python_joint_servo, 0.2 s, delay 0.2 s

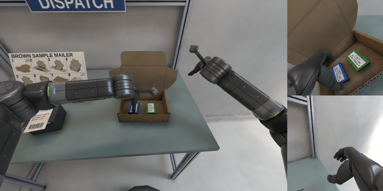R joints 64 51 -48 111 18 -85 100, 605 -310 186, 63 14 -77, 56 -77 32, 60, tips 15 9 125, 21 84 125, 4 85 125, -12 85 122, -27 83 111. L joints 91 24 -92 106 52 -78 77, 495 8 62, 0 0 -100, -99 16 0, 83, tips 15 3 125, 21 -96 125, 4 -96 125, -12 -96 122, -28 -97 106. Torso joints 278. Base. Head -4 40. Camera 103 -7 493, 72 -5 -69, -7 -100 0
right.servo_j([1.111, 0.894, -0.841, 1.931, 0.312, -1.488, 1.752])
right.gripper.move(0.060)
right.move_thumb(0.015, 0.009, 0.125)
right.move_index(0.021, 0.084, 0.125)
right.move_middle(0.004, 0.085, 0.125)
right.move_ring(-0.012, 0.085, 0.122)
right.move_little(-0.027, 0.083, 0.111)
left.servo_j([1.596, 0.418, -1.599, 1.855, 0.907, -1.367, 1.350])
left.gripper.move(0.083)
left.move_thumb(0.015, 0.003, 0.125)
left.move_index(0.021, -0.096, 0.125)
left.move_middle(0.004, -0.096, 0.125)
left.move_ring(-0.012, -0.096, 0.122)
left.move_little(-0.028, -0.097, 0.106)
torso.move(0.278)
base.move(0.000, 0.000, 0.000)
head.move(-0.067, 0.707)

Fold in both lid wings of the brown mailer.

right.servo_j([1.113, 0.893, -0.841, 1.932, 0.312, -1.491, 1.751])
right.move_ring(-0.013, 0.085, 0.122)
right.move_little(-0.028, 0.087, 0.110)
left.servo_j([1.683, 0.518, -1.540, 1.997, 0.952, -1.449, 1.436])
left.gripper.move(0.063)
left.move_thumb(0.015, -0.009, 0.124)
left.move_index(0.021, -0.085, 0.125)
left.move_middle(0.004, -0.085, 0.125)
left.move_ring(-0.012, -0.085, 0.122)
left.move_little(-0.027, -0.087, 0.109)
